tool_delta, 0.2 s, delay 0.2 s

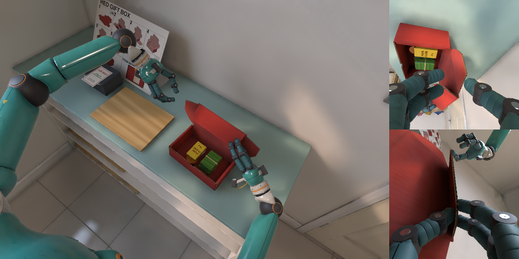R 181 654 396, -49 -36 79, -43 -70 -58, 0, tips 0 -6 144, 12 9 146, -12 6 146. L -41 616 574, 62 76 -19, 42 -12 90, 25, tips 0 22 146, 12 -21 146, -12 -21 147. Base. Camera 1645, 5 82 56, 100 -7 0

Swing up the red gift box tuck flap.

R501500500503500506500t500522486i500478489m500481490 L500500500500500500501t500501500i500499501m500500500 B500500500
